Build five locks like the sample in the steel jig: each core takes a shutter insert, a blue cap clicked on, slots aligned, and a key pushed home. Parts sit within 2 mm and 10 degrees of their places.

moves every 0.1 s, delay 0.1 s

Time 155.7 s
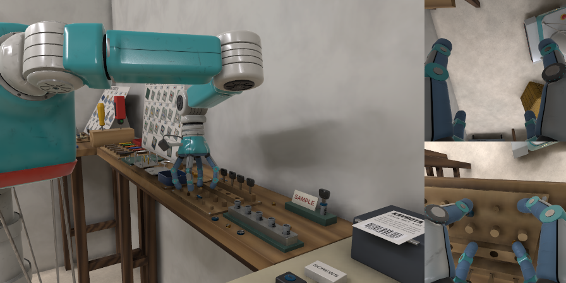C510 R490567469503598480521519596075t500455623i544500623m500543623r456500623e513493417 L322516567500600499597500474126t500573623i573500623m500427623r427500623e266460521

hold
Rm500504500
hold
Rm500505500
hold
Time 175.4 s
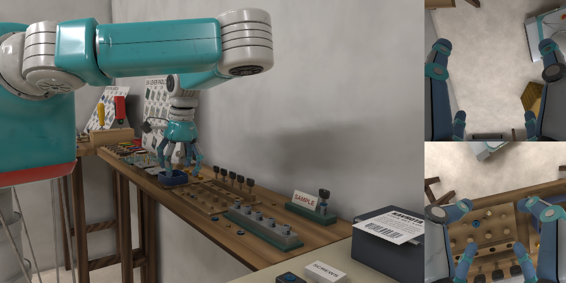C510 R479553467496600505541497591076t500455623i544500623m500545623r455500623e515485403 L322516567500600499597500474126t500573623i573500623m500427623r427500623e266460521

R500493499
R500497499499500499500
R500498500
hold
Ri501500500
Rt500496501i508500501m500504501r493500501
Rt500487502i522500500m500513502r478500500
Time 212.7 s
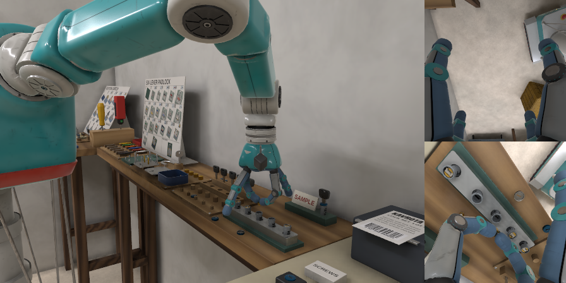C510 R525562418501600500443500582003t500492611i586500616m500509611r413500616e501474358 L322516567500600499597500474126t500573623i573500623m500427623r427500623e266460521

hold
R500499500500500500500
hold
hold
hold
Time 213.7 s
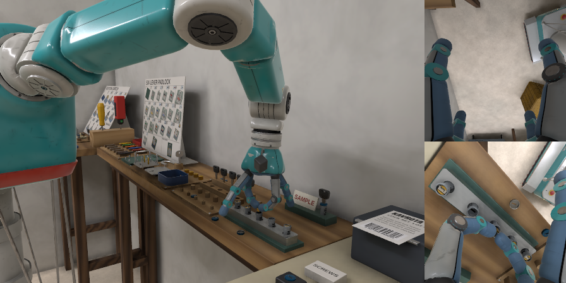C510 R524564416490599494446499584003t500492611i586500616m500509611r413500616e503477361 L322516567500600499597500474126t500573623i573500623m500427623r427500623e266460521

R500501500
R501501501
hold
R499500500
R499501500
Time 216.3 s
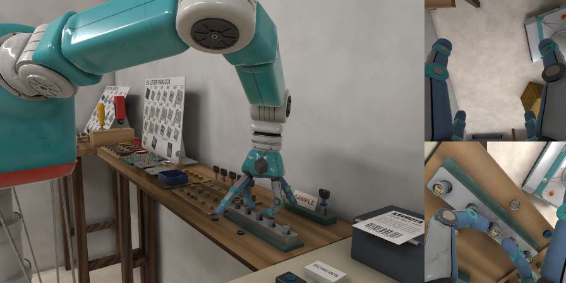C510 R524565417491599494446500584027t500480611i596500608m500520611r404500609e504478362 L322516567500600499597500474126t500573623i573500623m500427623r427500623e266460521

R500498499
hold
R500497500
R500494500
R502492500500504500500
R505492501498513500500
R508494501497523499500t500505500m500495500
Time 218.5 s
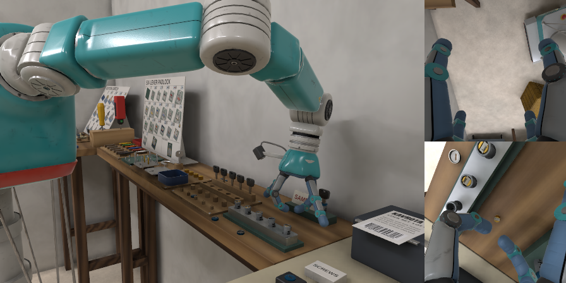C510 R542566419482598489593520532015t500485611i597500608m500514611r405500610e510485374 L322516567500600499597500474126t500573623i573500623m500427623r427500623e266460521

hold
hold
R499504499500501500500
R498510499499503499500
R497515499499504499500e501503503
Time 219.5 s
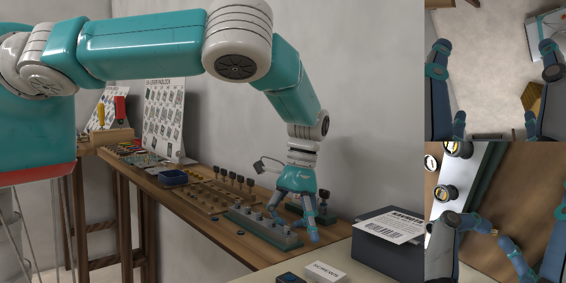C510 R540574419483598489595519523015t500485611i597500607m500514611r405500610e511488375 L322516567500600499597500474126t500573623i573500623m500427623r427500623e266460521

Rt500504500m500496500
Rt500505500m500495500
Rt500505500
Rt500505500m500495500
Rt500505500m500495500
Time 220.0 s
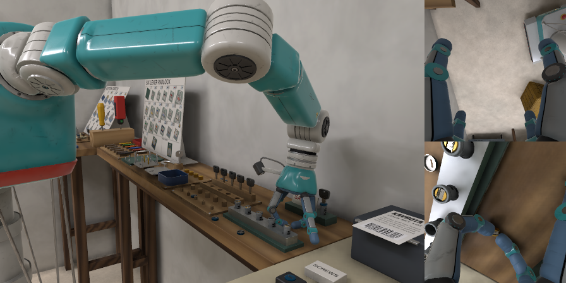C510 R540574419483598489595519523006t500490611i597500607m500510611r405500610e511487375 L322516567500600499597500474126t500573623i573500623m500427623r427500623e266460521

Rt500501499m500499499
Rt500502498i497500503m500496497r501500500
Ri496500504m500496496r502500502
Ri495500505r503500502
Rt500501499
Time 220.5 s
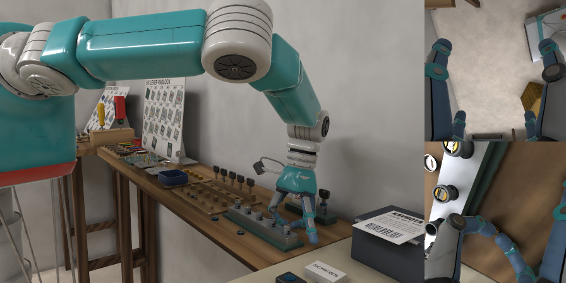C510 R540574419483598489595519523005t500491611i596500608m500509611r408500612e511487375 L322516567500600499597500474126t500573623i573500623m500427623r427500623e266460521

hold
Ri495500504m500497498r504500503
hold
hold
R500497499499500500500
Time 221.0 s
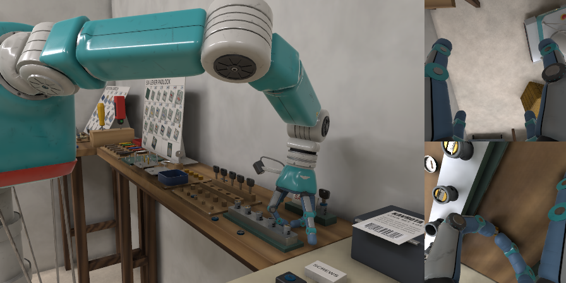C510 R540574419483598490595519523005t500491611i594500611m500509611r412500615e511487375 L322516567500600499597500474126t500573623i573500623m500427623r427500623e266460521

R500492498
R496482494
R491474491500499500500
R485475487501491499500
R483482484503482498500t500503498m500498499
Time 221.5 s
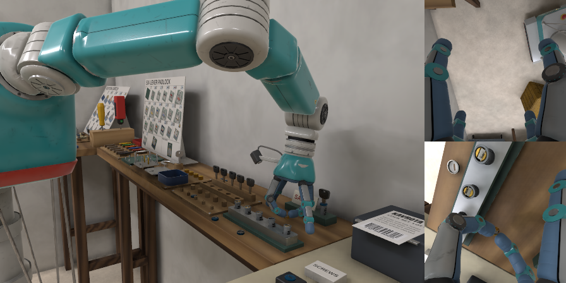C510 R537565416484598489594519528005t500491611i588500616m500509610r413500616e508482369 L322516567500600499597500474126t500573623i573500623m500427623r427500623e266460521

R486488487504474498500
R491493492505468497500
R494495495505465497500
R494495495504465497500
R494495495502464496500
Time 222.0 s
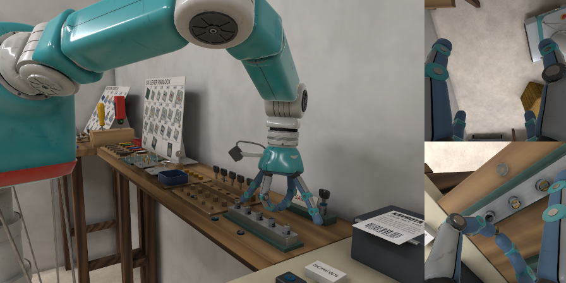C510 R532562411497600491559509581005t500491611i587500616m500509611r413500616e502476360 L322516567500600499597500474126t500573623i573500623m500427623r427500623e266460521

R494496495501466496500
R495497496501476497500
R496498497501486498500
R497499498500493499500
R499499499
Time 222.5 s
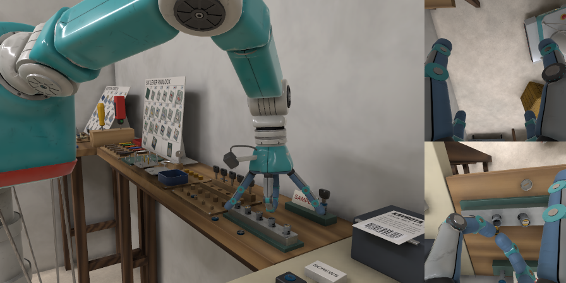C510 R530562409505600493530506595005t500491611i587500616m500509611r413500616e500473357 L322516567500600499597500474126t500573623i573500623m500427623r427500623e266460521

hold
hold
hold
R499500499500501500500
R498503499
R497504500
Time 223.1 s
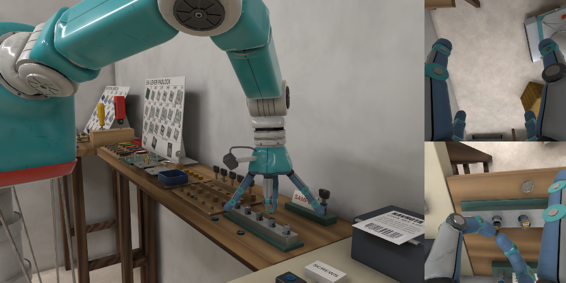C510 R529562409504600492531506595005t500491611i587500616m500509611r413500616e500473357 L322516567500600499597500474126t500573623i573500623m500427623r427500623e266460521

R499503500
R500502500
R501501500
R501500501
R501500501
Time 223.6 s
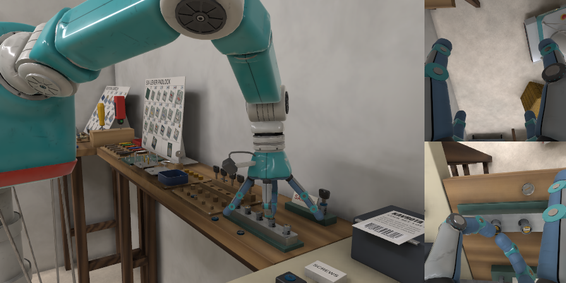C510 R530564409504600492531506595005t500491611i587500616m500509611r413500616e500474358 L322516567500600499597500474126t500573623i573500623m500427623r427500623e266460521

R501500500
R500500499
R499501499t500501499m500496497
R499501500
R499501500
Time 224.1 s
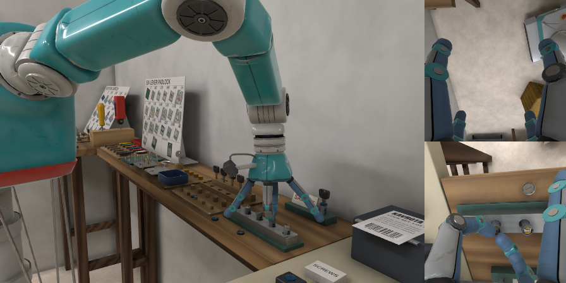C510 R530565409504600492531506595005t500491611i587500616m500509611r413500616e501475358 L322516567500600499597500474126t500573623i573500623m500427623r427500623e266460521

hold
hold
Rt500502499m500498499
Rt500501499i501500499m500499499
Rt500499500i501500500m500501500
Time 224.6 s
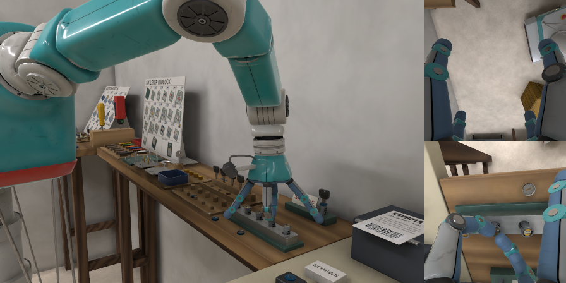C510 R530566409504600492531506595005t500491611i587500616m500509611r413500616e501475358 L322516567500600499597500474126t500573623i573500623m500427623r427500623e266460521

Rt500498500m500502500
Rt500496500m500503500
Rt500490500i504500497m500510500r496500497
Ri506500495r494500495
Ri507500494m500507501r493500494
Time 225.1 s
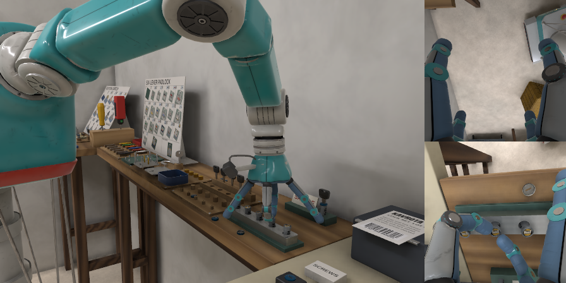C510 R530566409504600492531506595020t500483611i590500614m500516610r410500614e501475358 L322516567500600499597500474126t500573623i573500623m500427623r427500623e266460521

Ri506500495m500504501r494500495
hold
hold
R500497500i501500499
R500495500r499500499
hold
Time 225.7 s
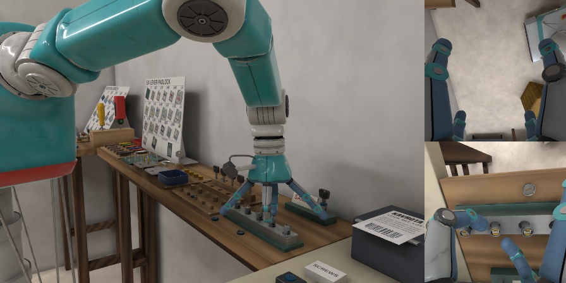C510 R530565409504600492531506595026t500480611i596500609m500520611r405500609e501475358 L322516567500600499597500474126t500573623i573500623m500427623r427500623e266460521

hold
hold
R500495500
R499491502500501501500
R497489511501504500500
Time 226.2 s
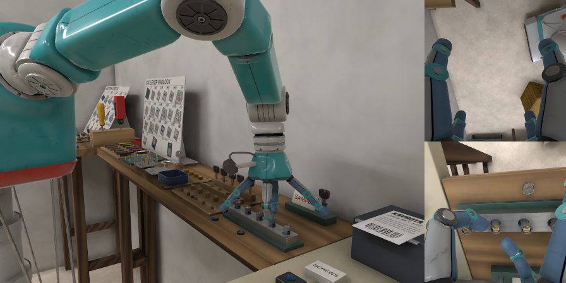C510 R529563410504600492532506595026t500480611i596500608m500520611r404500608e500474358 L322516567500600499597500474126t500573623i573500623m500427623r427500623e266460521

R495488523502507499500
R492490538502511499500t500503499i499500501m500496498r501500501
R489492549502514499500t500502500i501500500m500498500r500500501
R488493555503515499500t500503498i499500501m500495497r501500501e519512533
R488492556503516498500t500499501i500500499m500501501r499500500
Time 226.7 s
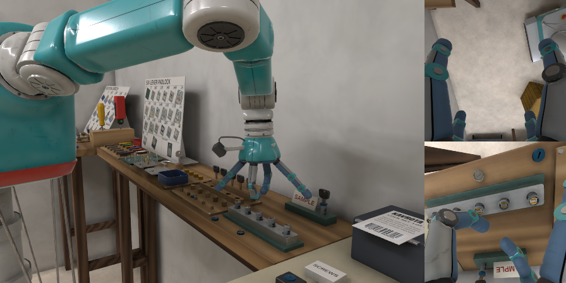C510 R525559430504600496550502587022t500482610i596500608m500517610r403500608e507479368 L322516567500600499597500474126t500573623i573500623m500427623r427500623e266460521

R488492555503516498500t500502499i499500501m500496498r501500501
R487493555503516499500t500500501i502500498m500501501r498500498
R487493556504516499500m500501501r499500499
R488493555504516499500i502500498
R488493554504516500500i502500498r499500499
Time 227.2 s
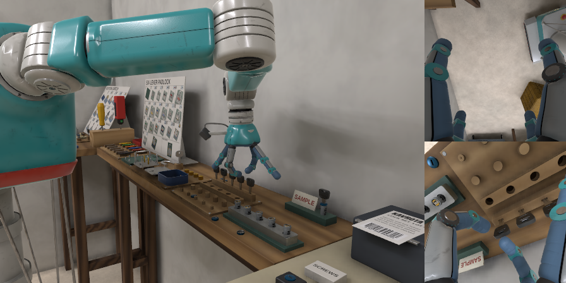C510 R518556460505600500573496568021t500483611i595500610m500517611r405500610e514486391 L322516567500600499597500474126t500573623i573500623m500427623r427500623e266460521

R487493554503516500500e504505548
R487493555503516499500e499504550
R487493555503515499500 Le500500500
R488496554503512500500
R489502550502507500500
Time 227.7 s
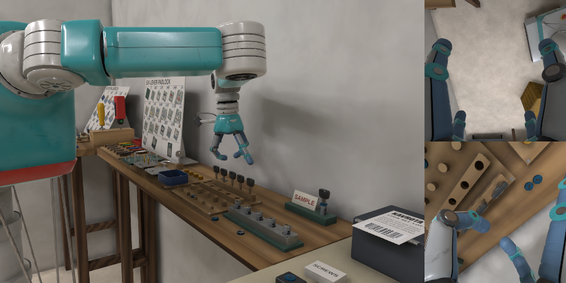C510 R512554490505600503589494545021t500483611i595500610m500517611r405500610e513490417 L322516567499600499597500474126t500573623i573500623m500427623r427500623e266460521

R492517539e489512539
R494533525501501499500e490518529
R498531512
R500519503
R500508499
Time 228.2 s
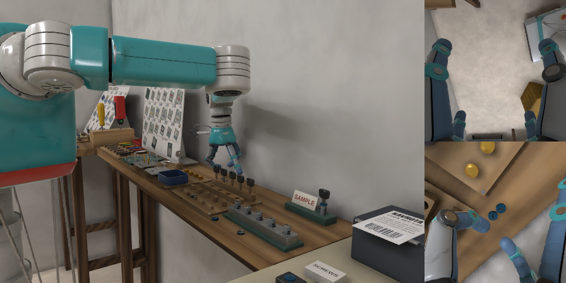C510 R510566502506600504590493542021t500483611i595500610m500517611r405500610e509498430 L322516567500600499597500474126t500573623i573500623m500427623r427500623e266460521

hold
hold
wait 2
R499503498500501500500
R499509498
R500515498500502501500
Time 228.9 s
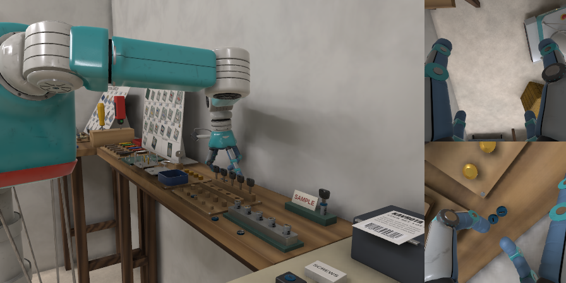C510 R510568502506600504591493541021t500483611i595500610m500517611r405500610e509499430 L322516567500600499597500474126t500573623i573500623m500427623r427500623e266460521

R501516499
R500512500500501500500
R499506500
hold
R500500499
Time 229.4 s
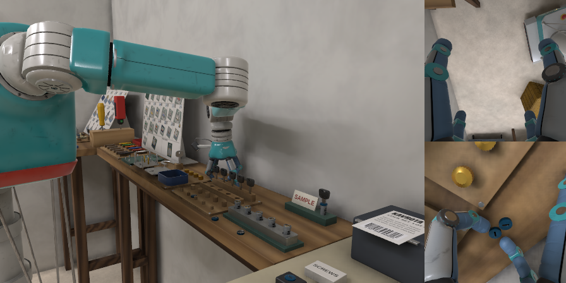C510 R510575502506600504592493540021t500483610i595500610m500517611r405500610e508503431 L322516567500600499597500474126t500573623i573500623m500427623r427500623e266460521

Rt500503501i502500498m500496500r499500499
Rt500504501m500495500
hold
Rt500504501i502500498m500495500
Rt500503501m500495500
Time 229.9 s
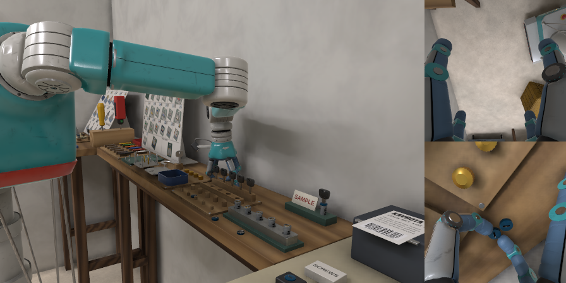C510 R510575502505600504592493540012t500487611i594500610m500513611r405500610e508503431 L322516567500600499597500474126t500573623i573500623m500427623r427500623e266460521

Rt500500499m500498499
Rt500502498i499500500m500495496r501500500
Ri497500502r503500503
Rt500504498i496500503m500494496r505500504
R500499499i496500503m500494497r505500504
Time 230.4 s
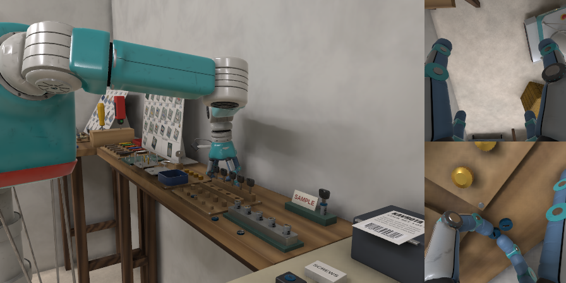C510 R510575502506600504592493540012t500487610i591500613m500512611r408500612e508503431 L322516567500600499597500474126t500573623i573500623m500427623r427500623e266460521

hold
hold
hold
hold
R500497499i497500502r504500503
R500491499
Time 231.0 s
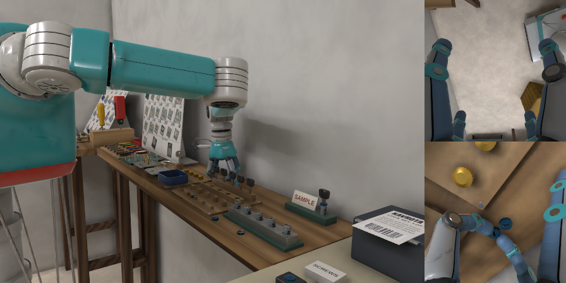C510 R510574502506600504592493540011t500487611i588500615m500512611r410500614e508502430 L322516567500600499597500474126t500573623i573500623m500427623r427500623e266460521

R500480499
R500467500
R499453498e504474496
R501448492e505469491
R503457475e509475474 Le500501500
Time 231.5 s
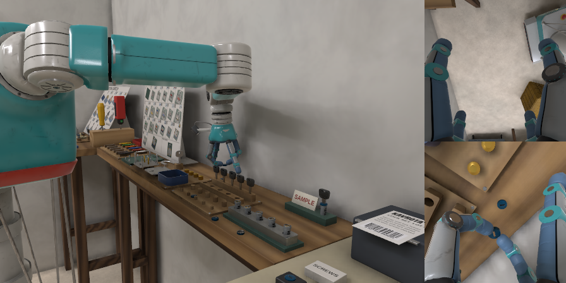C510 R510556500506600504591493540011t500487611i583500619m500512611r413500616e510492427 L322516567500600499597500474126t500573623i573500623m500427623r427500623e266459521

R506474458500501501500e512484459
R508490448500507503500e511491450
R509499446501514505500e508494447
R508504447501517506500e504496447
R509504447501518507500e500495447
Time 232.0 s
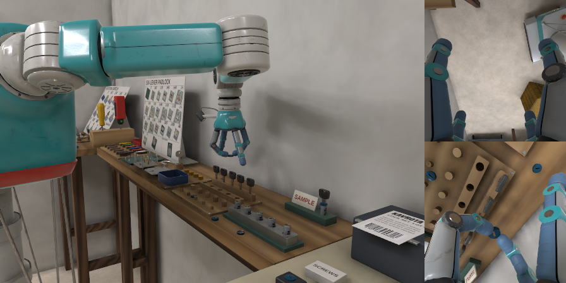C510 R514551475501600504597498524011t500487611i583500619m500512611r413500616e515487401 L322516567500600499597500474126t500573623i573500623m500427623r427500623e266460521

R509503447501518507500e496492448 Le500501500
R509504446501518507500e492491451
R508504446500518507500
R508503447500518507500
R508504447499518507500
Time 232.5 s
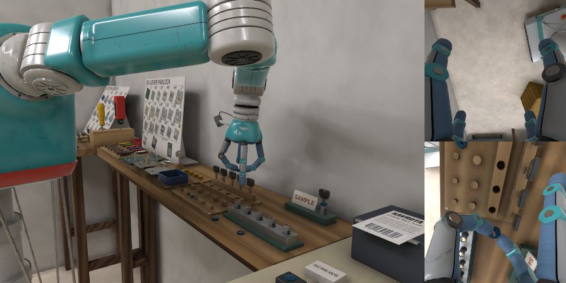C510 R518554446490599508599511490011t500487611i583500619m500512611r413500616e510481375 L322516567500600499597500474126t500573623i573500623m500427623r427500623e266460521

R509505447499517507500
R508508449498517507500
R507511455498516507500
R504512473499511505500
R501511490499505502500
